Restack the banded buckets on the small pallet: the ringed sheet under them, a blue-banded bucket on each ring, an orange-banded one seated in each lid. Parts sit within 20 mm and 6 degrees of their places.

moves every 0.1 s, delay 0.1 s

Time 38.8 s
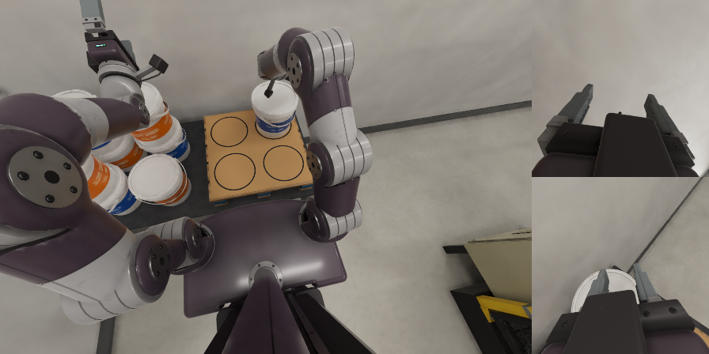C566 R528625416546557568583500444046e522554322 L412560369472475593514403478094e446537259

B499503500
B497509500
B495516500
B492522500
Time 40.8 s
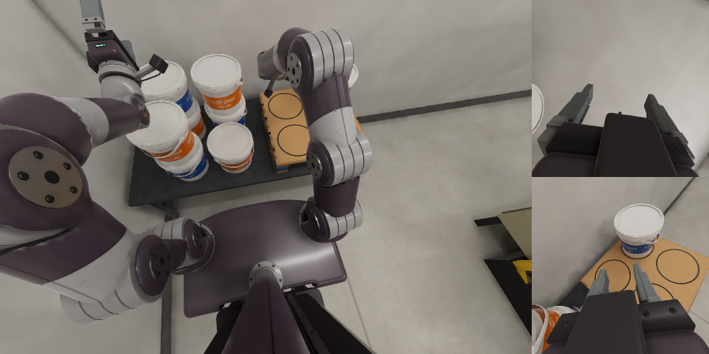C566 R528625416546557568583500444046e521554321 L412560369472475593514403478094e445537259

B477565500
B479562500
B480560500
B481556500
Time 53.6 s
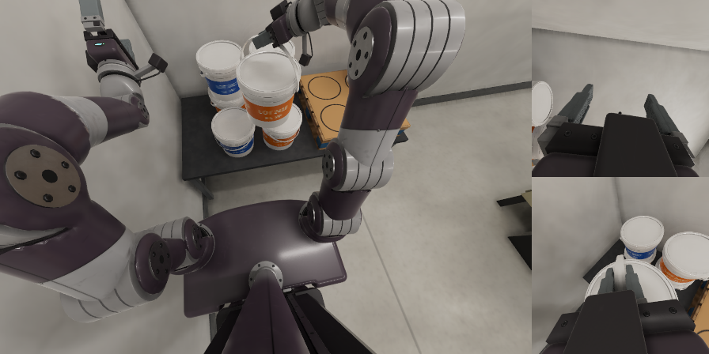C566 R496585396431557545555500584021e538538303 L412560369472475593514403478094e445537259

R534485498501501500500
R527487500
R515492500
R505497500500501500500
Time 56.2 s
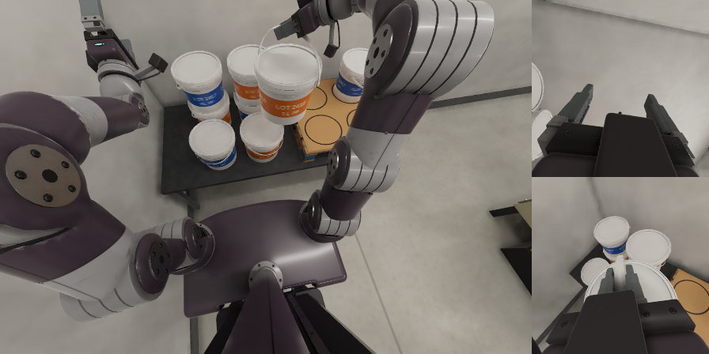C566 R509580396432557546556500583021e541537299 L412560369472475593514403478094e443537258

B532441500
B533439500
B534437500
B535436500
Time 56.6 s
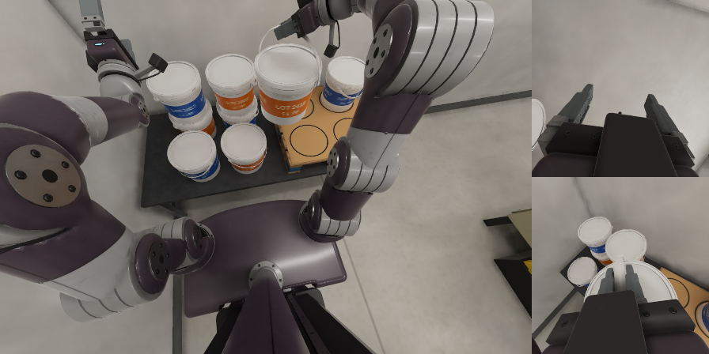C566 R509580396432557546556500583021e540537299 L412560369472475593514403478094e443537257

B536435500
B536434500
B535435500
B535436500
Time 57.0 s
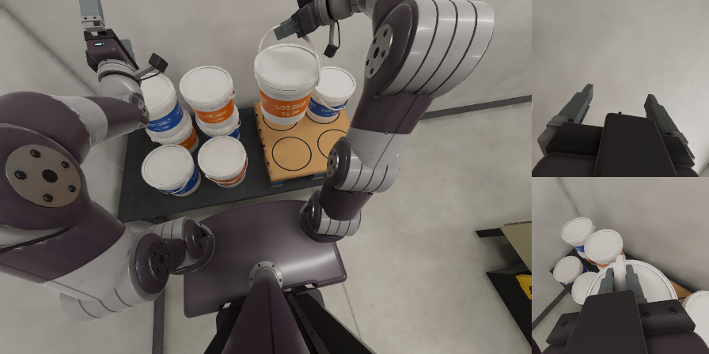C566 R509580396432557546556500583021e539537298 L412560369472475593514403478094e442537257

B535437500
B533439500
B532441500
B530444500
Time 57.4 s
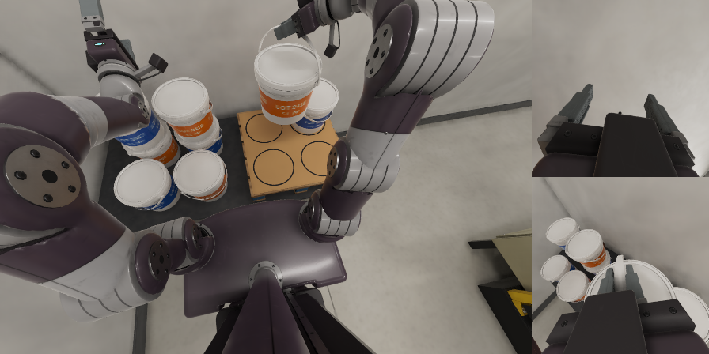C566 R509580396432557546556500583021e540537298 L412560369472475593514403478094e442537257

B529447500
B526452500
B525455500
B522460500
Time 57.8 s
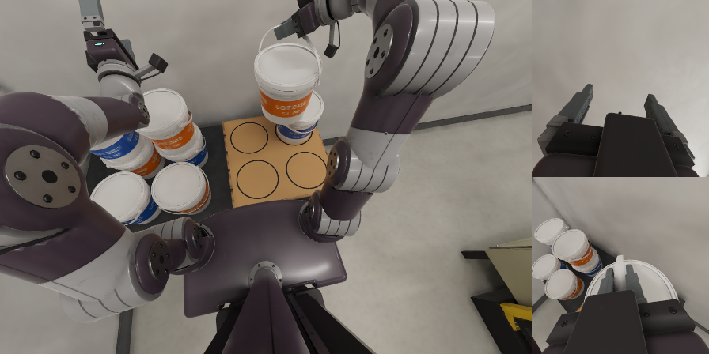C566 R509580396432557546556500583021e540537299 L412560369472475593514403478094e443537257

B519466500
B516471500
B513476500
B510481500
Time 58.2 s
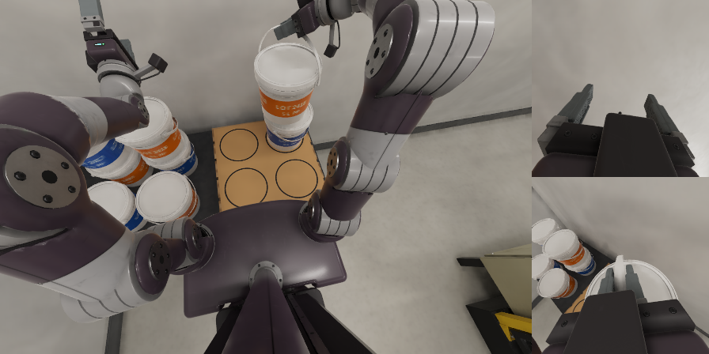C566 R509580395432557546556500583021e541537299 L412560369472475593514403478094e444537258

B507487500
B503494500
hold
hold
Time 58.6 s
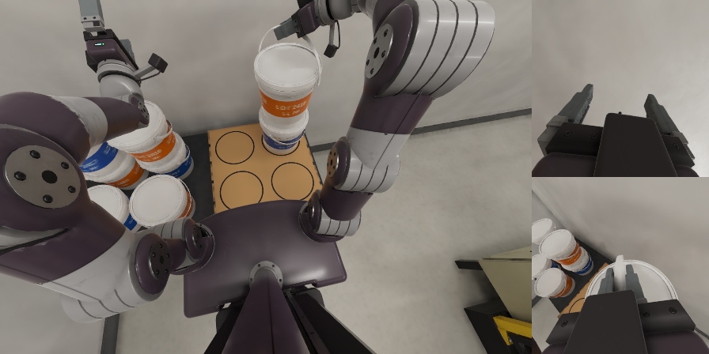C566 R509580395432557546556500583021e542537300 L412560368472475593514403478094e445537259

hold
hold
hold
hold
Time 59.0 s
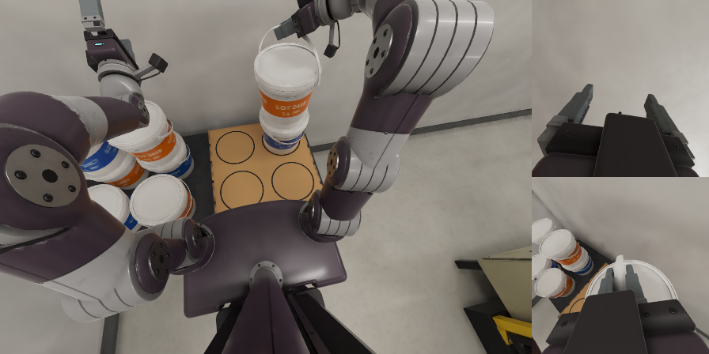C566 R509580396432557546556500583021e543537301 L412560369472475593514403478094e445537259

hold
R501504500
R502510502
R503513503
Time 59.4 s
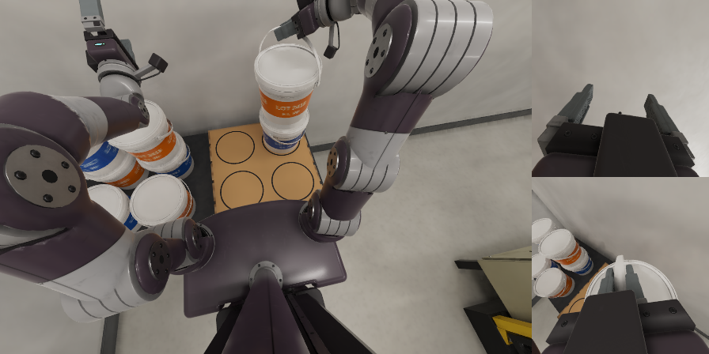C566 R510581396432557546556500583021e543537301 L412560369472475593514403478094e445537260

R502512502
R501510500
R501508499
R501508499
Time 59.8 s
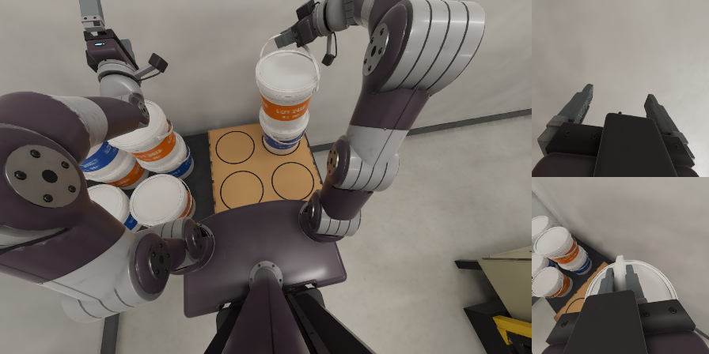C566 R510587397432557546556500583021e543538303 L412560369472475593514403478094e445537259

R501507499
R502505498
R503504497
R505503496
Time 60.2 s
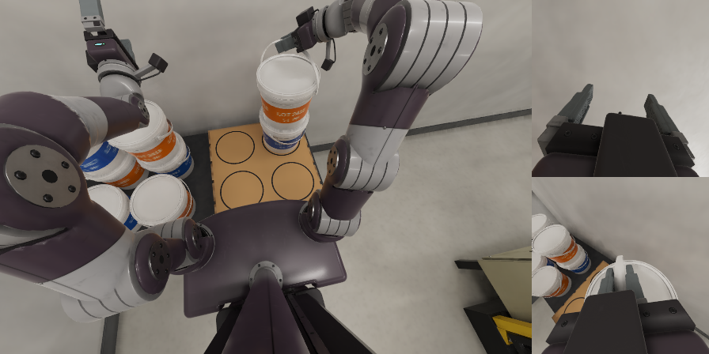C566 R511590397432557546556500583021e543539304 L412560369472475593514403478094e445537259

R505503495
R503502497
hold
hold
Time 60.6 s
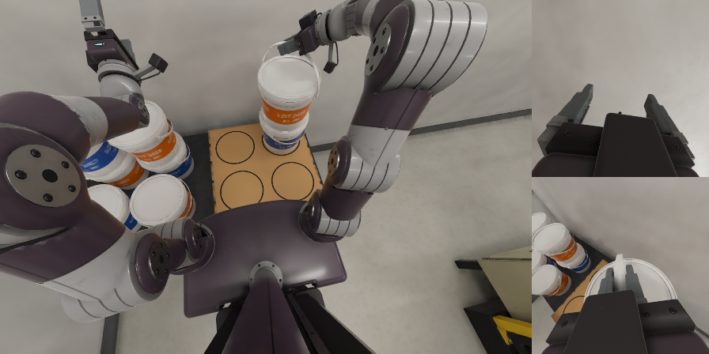C566 R513591396432557546556500583021e544538304 L412560369472475593514403478094e445537260

R499500499500501500525
hold
hold
L500499499
R501499501
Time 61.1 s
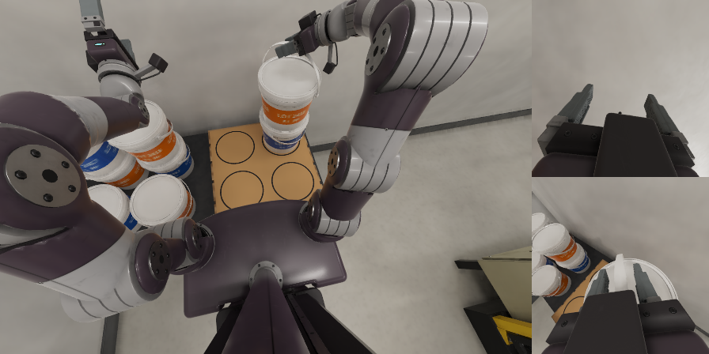C566 R512591396432557547557500582046e544538303 L412560369472475593514403478094e445537259

R506498508
R512497517
R516496522
R517494523
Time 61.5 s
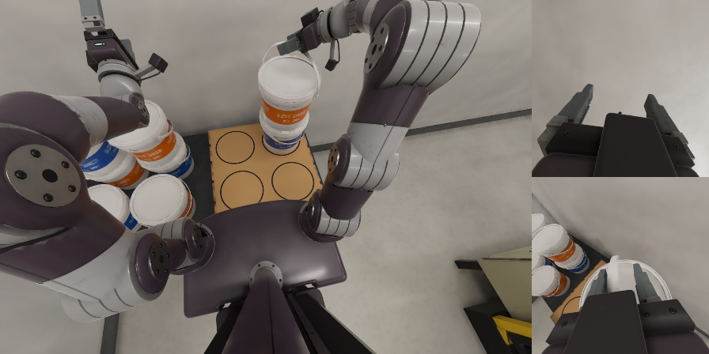C566 R515591400432557547557500582046e545540307 L412560369472475593514403478094e446537260

R514485519
R510476512
R505472506
R502475504
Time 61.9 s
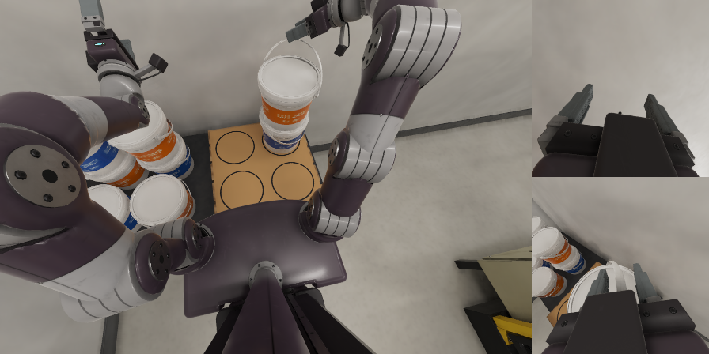C566 R521585408432557546557500582046e548544314 L412560369472475593514403478094e445537259

R501484502
hold
hold
hold
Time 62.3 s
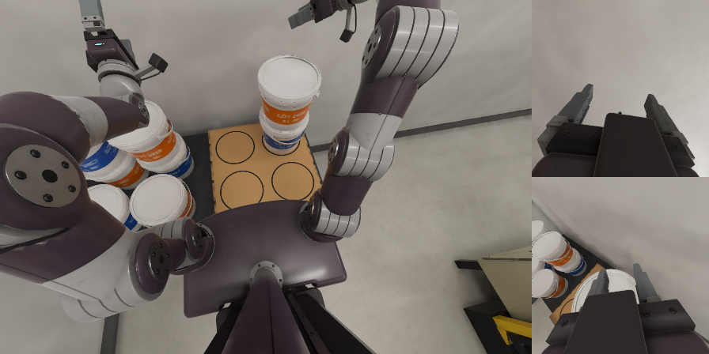C566 R522578410433557547557500582046e548544315 L412560369472475593514403478094e445537259

hold
B498503500
B495508500
B492514500
B489520499
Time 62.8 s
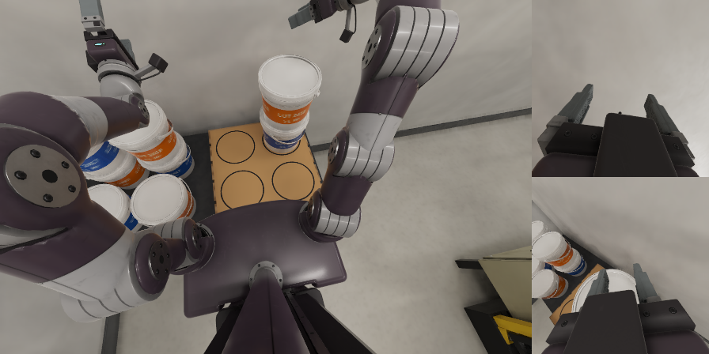C566 R521579409432557547557500582046e547544314 L412560369472475593514403478094e445537259

B486526499
B483531499
B479536499
B476541499
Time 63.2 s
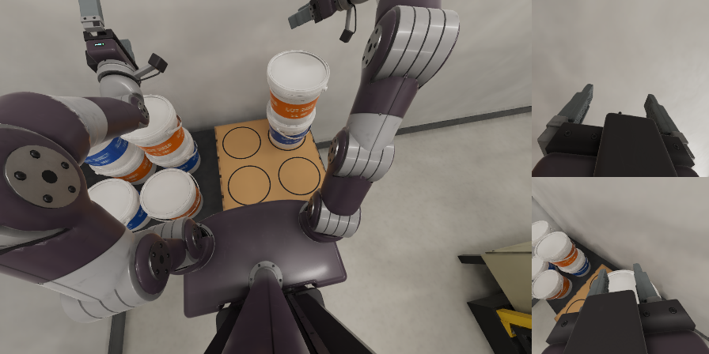C566 R521578409432557547557500582046e548544314 L412560369472475593514403478094e445537259

B475545499
B472550499
B470554499
B468556499
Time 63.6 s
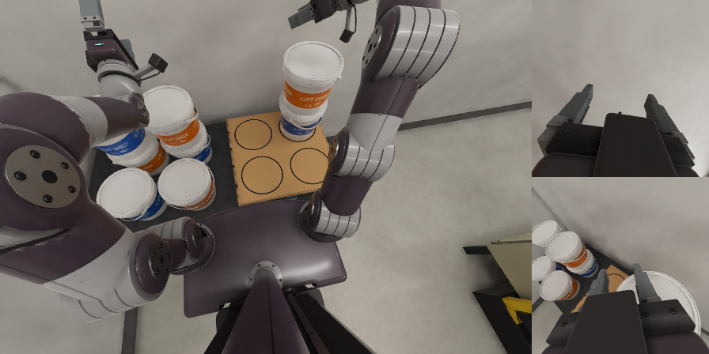C566 R521578409432557547557500582046e547544314 L412560369472475593514403478094e445537259

B466559498
B465562498
B464564499
B464564499
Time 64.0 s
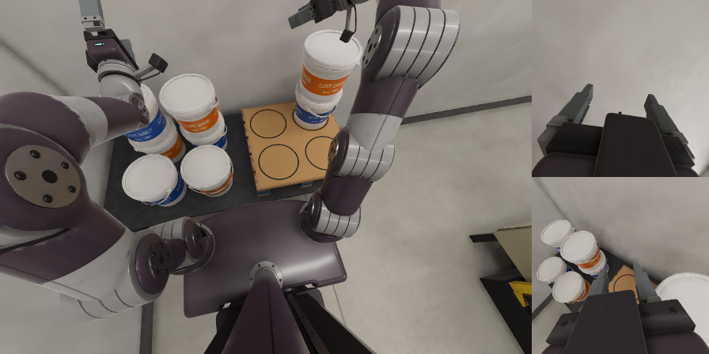C566 R521578409432557547557500582046e547544314 L412559369472475593514403478094e445537259

B464565498
B464565498
B463565499
B463564499
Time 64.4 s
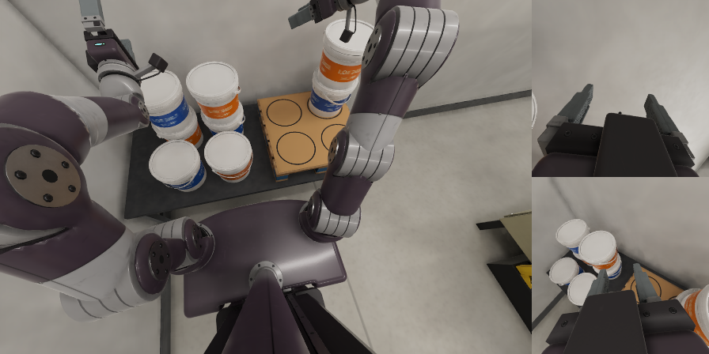C566 R522578410432557547557500582046e548544315 L412560369472475593514403478094e445537259

B465561498
B467560498
B468557499
B470553499
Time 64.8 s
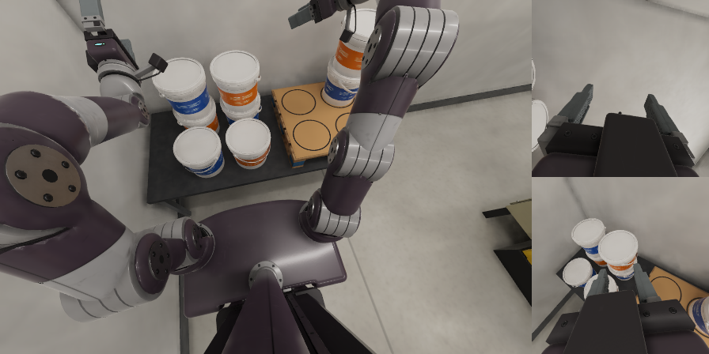C566 R522578410433557547557500582046e548544315 L412559369472475593514403478094e445537260

B472550499
B474546499
B476542499
B479537499
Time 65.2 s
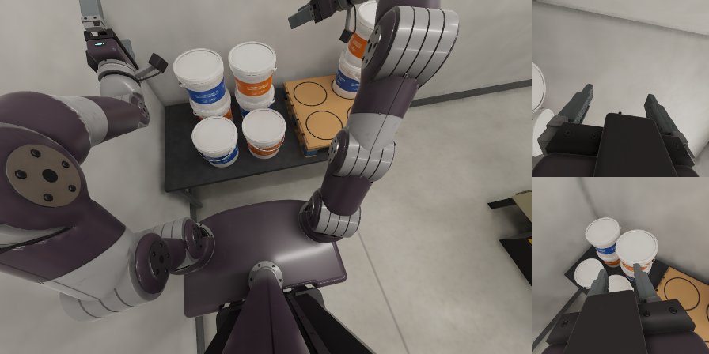C566 R522578410433557547557500582046e548544315 L412560369472475593514403478094e446537260

B481533499
B484527499
B488522499
B491516500
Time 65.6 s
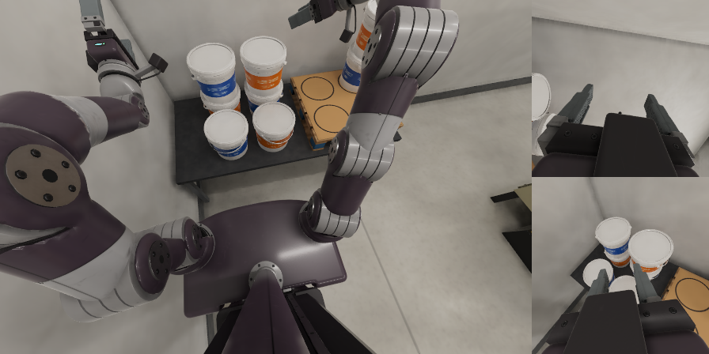C566 R522578410433557547557500582046e549544315 L412560369472475593514403478094e446537260

B495510500
hold
hold
hold
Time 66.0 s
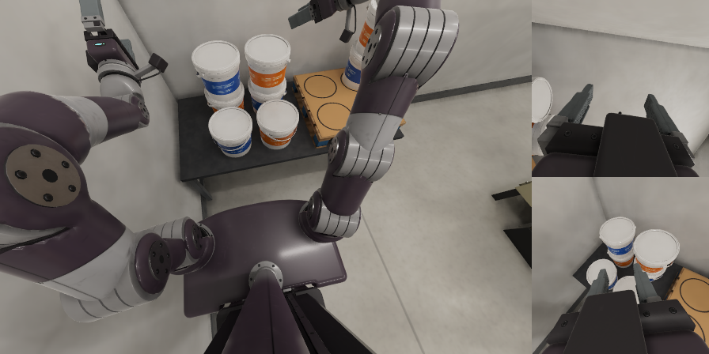C566 R522578410433557547557500582046e549544315 L412560369472475593514403478094e446537260

hold
hold
R492512494503495500500
R485527489505490500503
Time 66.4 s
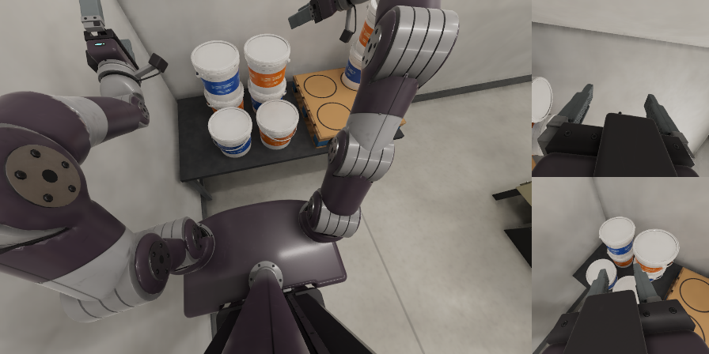C566 R522578410432557547557500582046e548544315 L412560369472475593514403478094e445537259

R480537485507487500500
R478541481509486500509
R476542479511486502500
R475542477513487503507
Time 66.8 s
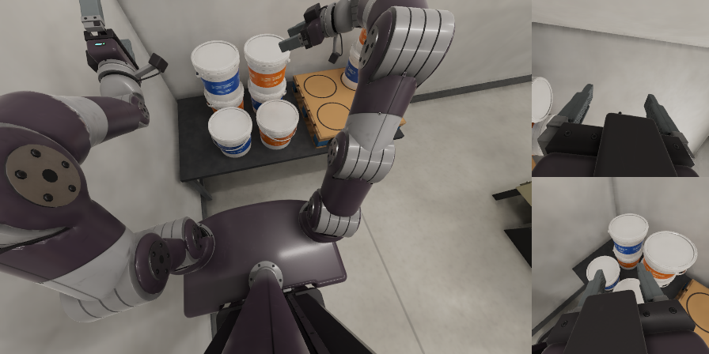C566 R514593404425552540542491590058e547545315 L412560369472475593514403478094e445537259

R476541478514489504500
R476540478515491505507
R476539480517494506500
R476536482518497506509
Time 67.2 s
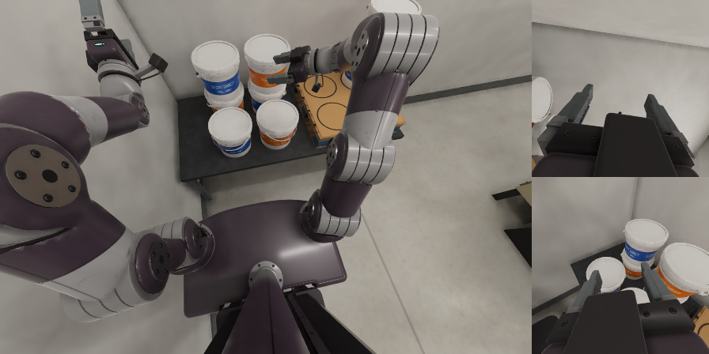C566 R503611395416540537528474592072e546548318 L412560369472475593514403478094e445537259

R477535484518499505500
R477535484518500504507
R476538482519502502500
R476539480519504500506
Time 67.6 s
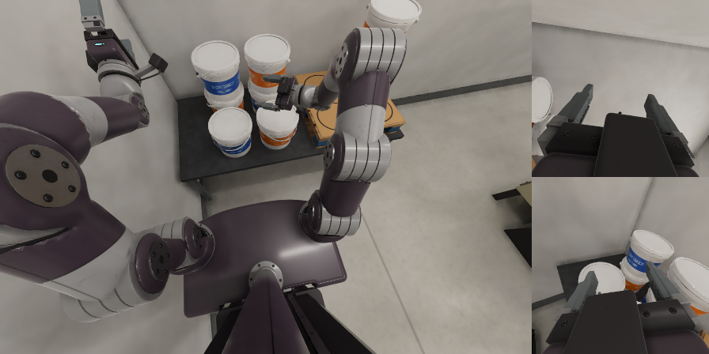C566 R493627388412522543529453584088e542556326 L412560369472475593514403478094e445537259

R477540477518504497500
R477540477518504495500
R478540478518504494500
R479539480517503493500
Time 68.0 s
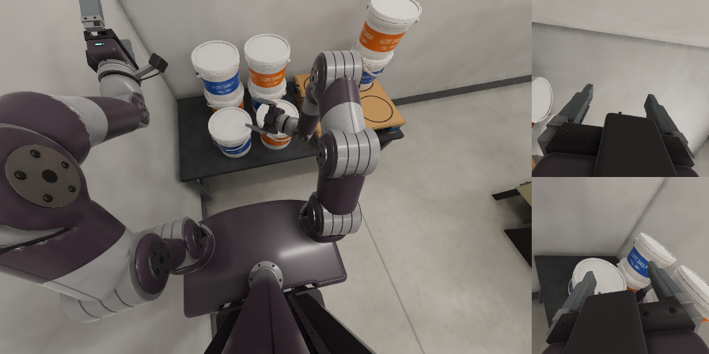C566 R483644380416512552531432566094e534570334 L412560369472475593514403478094e446537259

R480538481517503491500
R480537483517503491500
R481537484517502491500
R482537486517502492500
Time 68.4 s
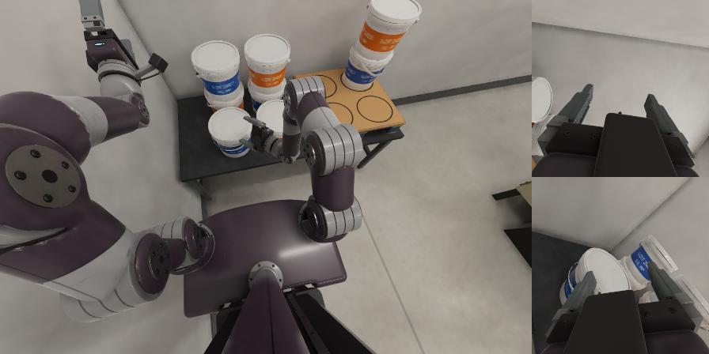C566 R474661372419508559524414545094e521588337 L412560369472475593514403478094e446537259

R484536487517502492500
R486535488517502492500
R487534488517503493500
R489532488517504494500
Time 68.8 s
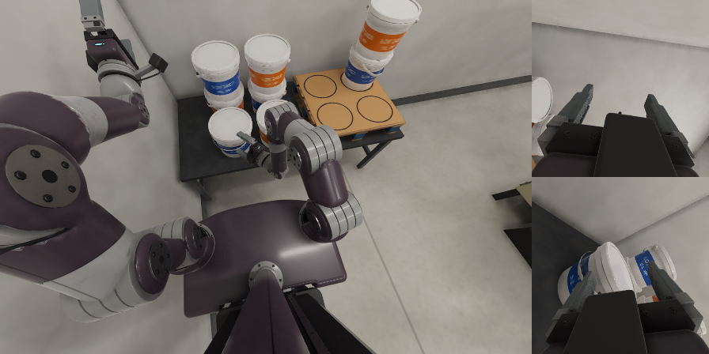C566 R467677367422502562514403521094e510607336 L412560369472475593514403478094e446537259

R491531485517504494500e479546487 Le500499501
R493529484517504494500
R496526483517505495500
R499521483515505496500e492535475
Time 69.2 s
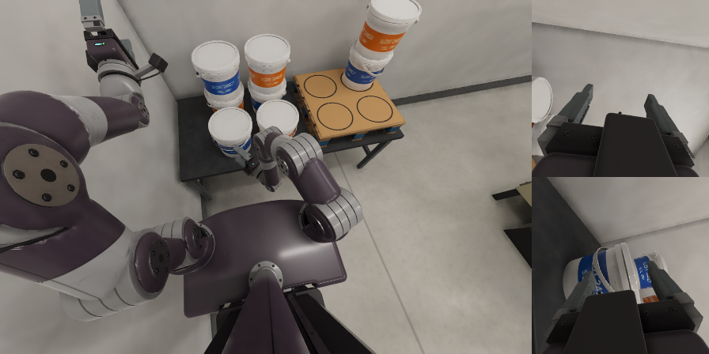C566 R463690361425493566505400495094e502627330 L412560369472475593514403478094e446537259

R500511489509503498500e498519482
R500503496503501499500e499506493
Re499499500
hold
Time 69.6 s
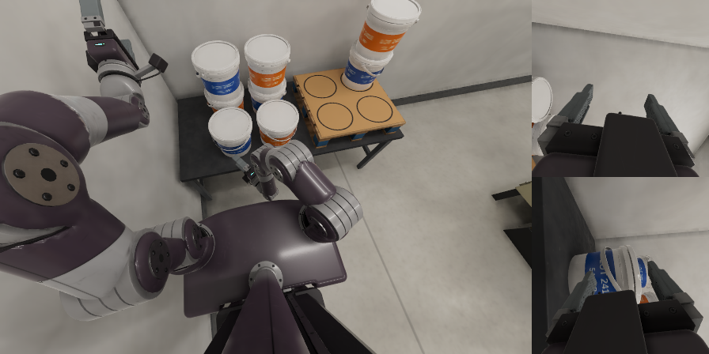C566 R462696357428486568501402480094e500637323 L412560369472475593514403478094e446537260

R499499501
R493498511e503497500
R486497521500499500500e504495502 Le500501499
R485496525e504495504
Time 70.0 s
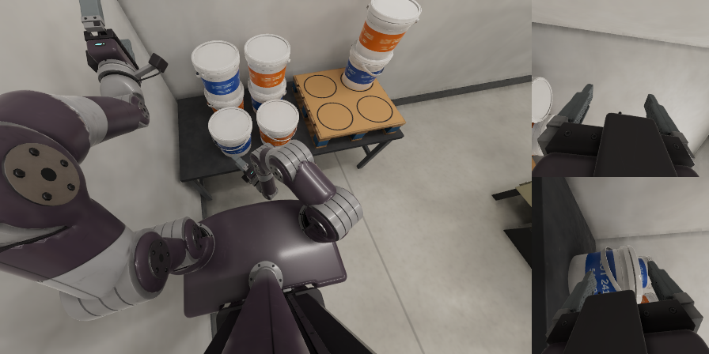C566 R461697359428486568501402480094e500637323 L412560369472475593514403478094e446537260

R487497523499499500500e502496507 Le500502499
R491496518
R496498511
R498499508
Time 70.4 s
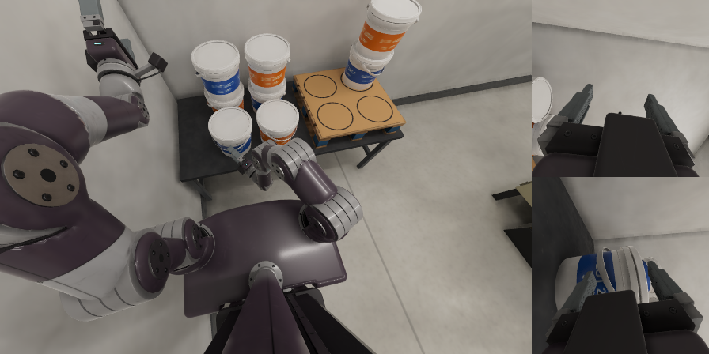C566 R455695368427486567501402481094e501635325 L412559369472475593514403478094e446537259

R498498507
R497493503498500500500
R496487500496500499500
R492485499494500499500
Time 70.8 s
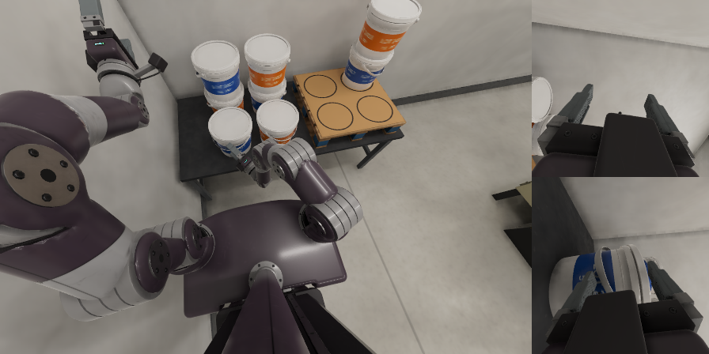C566 R454694371427487567501402482094e501634326 L412559369472475593514403478094e446537259

R488485500493500499500
R485484501492500500500
R485483502492500500500
R485483502490500501500
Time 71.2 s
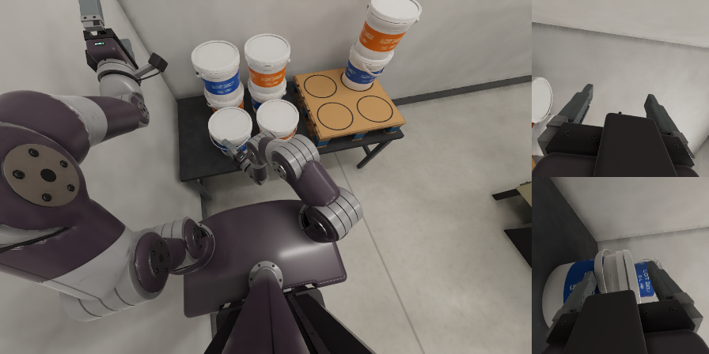C566 R449688371427495568500400492094e497623326 L412559369472475593514403478094e446537259

R485482502489500502500
R488480503488500504500
R491479505487500505500
R496477505485500507500
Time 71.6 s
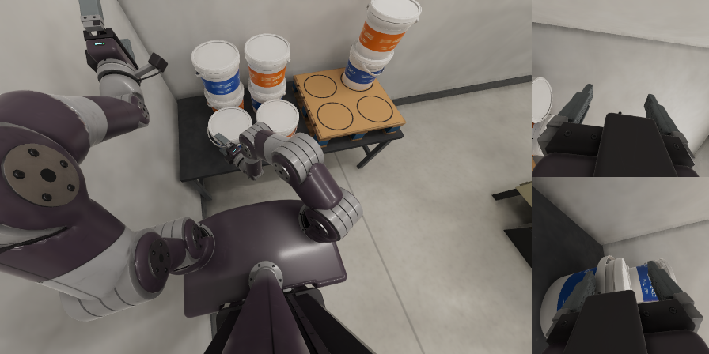C566 R444681372427503568503400508094e494611324 L412559369472475593514403478094e446537260

R501476505484500509500
R506477507485500510500
R507480509485501511500
R508481511485503512500
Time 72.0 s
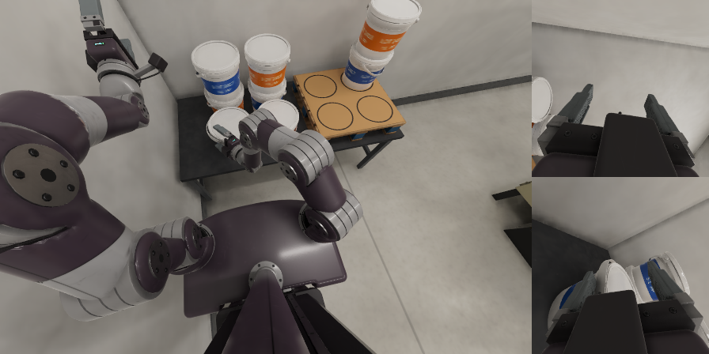C566 R443671375426510567515406530094e496599325 L412559369472475593514403478094e446537260

R509483513486505511500
R509484514485506509500
R508487513484505507493
R508488512483505506500
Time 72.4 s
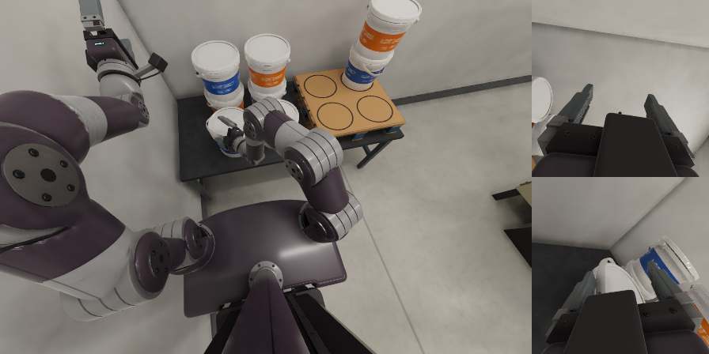C566 R447664380428513569531418548094e499590326 L412559369472475593514403478094e446537259

R508491511482505505489
R508491511482505505500
R508492511482505505493
R508493512482505505500
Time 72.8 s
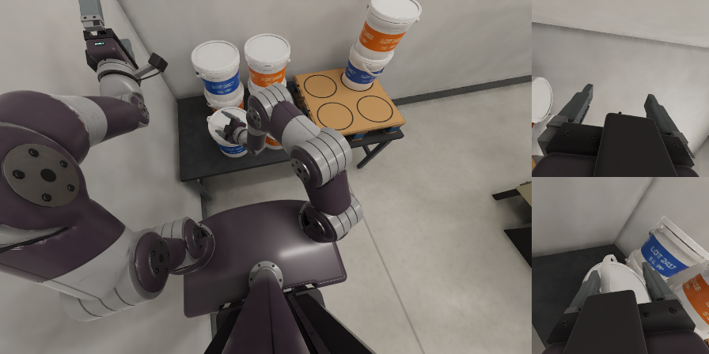C566 R450661386432525569542436565076e503581326 L412559369472475593514403478094e446537260

R508495512482504504489
R509496512482503504500
R509495512481502504488
R509496513481502504500
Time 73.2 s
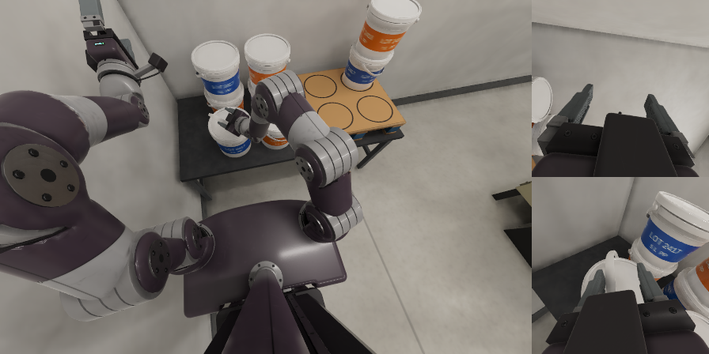C566 R453659391434539564550459576058e508575327 L412559369472475593514403478094e446537259

R509496514481502504500
R510498515481501504500
R510499515482501503500
R506500510486501502500
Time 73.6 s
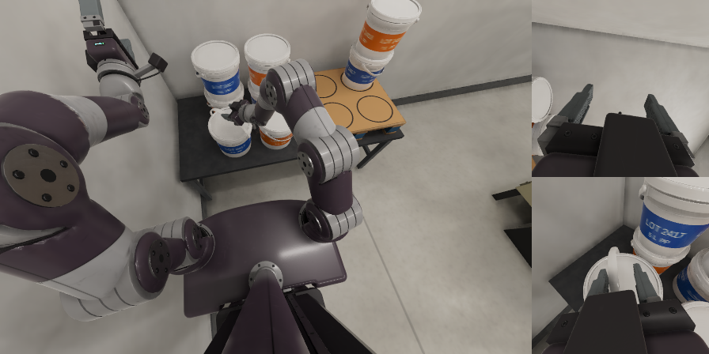C566 R457658397432551553553485583046e513571330 L412559369472475593514403478094e446537259

R500500506490500502500
R490502505494500501500
R480505507
R473508511
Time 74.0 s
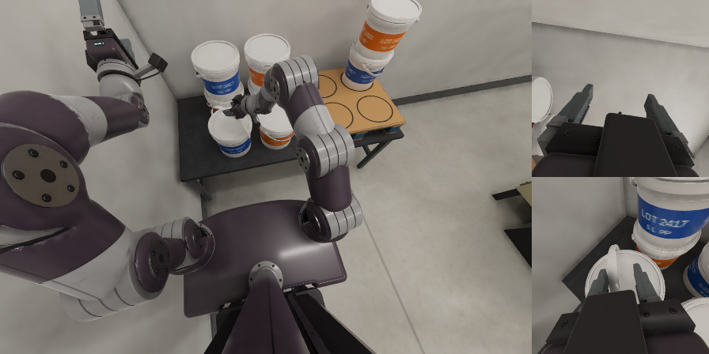C566 R456659401431557544554500584046e514572334 L412559369472475593514403478094e446537259

R473511514
R484507509
hold
R500498499
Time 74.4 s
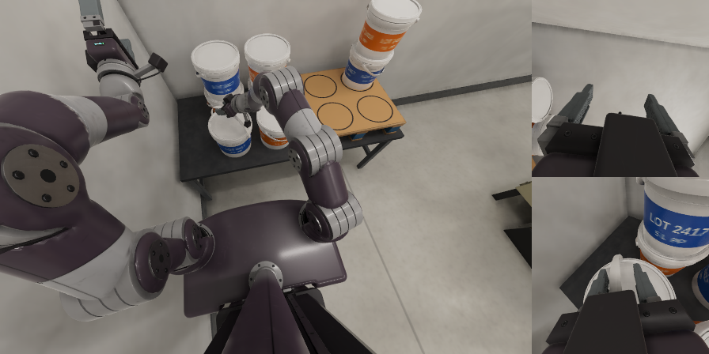C566 R447663406431558544554500584046e509580336 L412560369472475593514403478094e446537259

R500499499501500501460
R500499500500500501460
R501499500500500500474
hold
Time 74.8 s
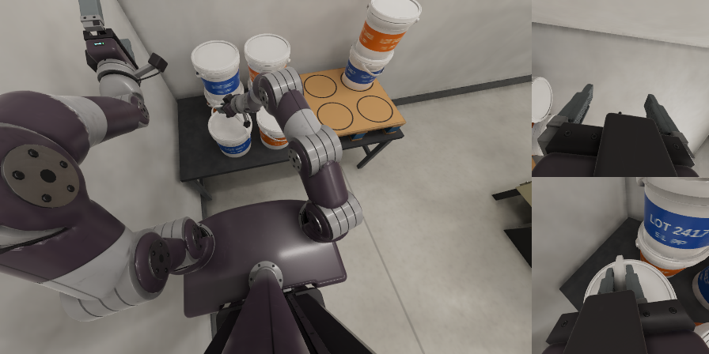C566 R446662406431557544554500584021e508580336 L412559369472475593514403478094e446537259

R500499499
hold
hold
R501490498
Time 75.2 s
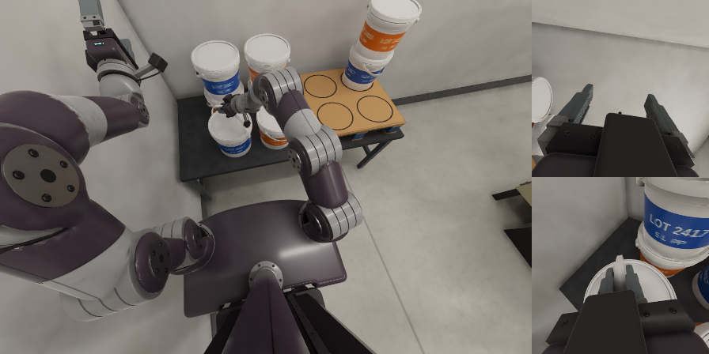C566 R446662406431557545554500584021e508580336 L412559369472475593514403478094e446537259

R500480497
R499468491
R499461485
R499457479
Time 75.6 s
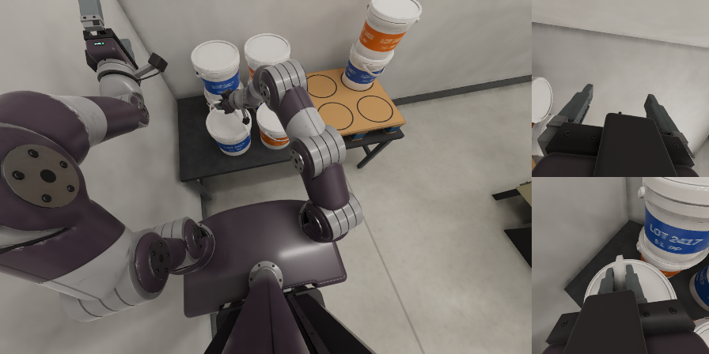C566 R446653403431557545555500584021e509574333 L412559369472475593514403478094e446537259

R498455476
R501455475
R505457475
R508456476
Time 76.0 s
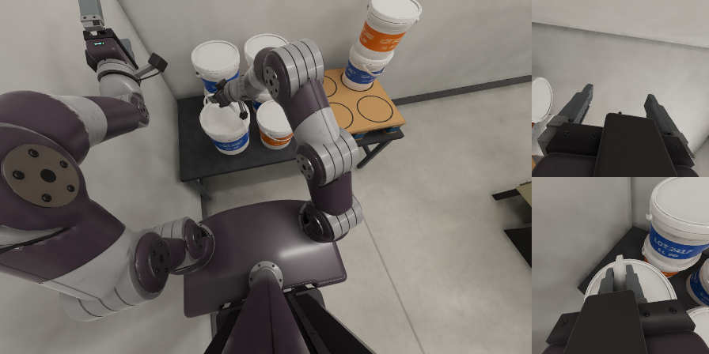C566 R447635394431557545555500584021e512559323 L412559369472475593514403478094e446537259

R511454477
R516456478
R521458481
R527461484
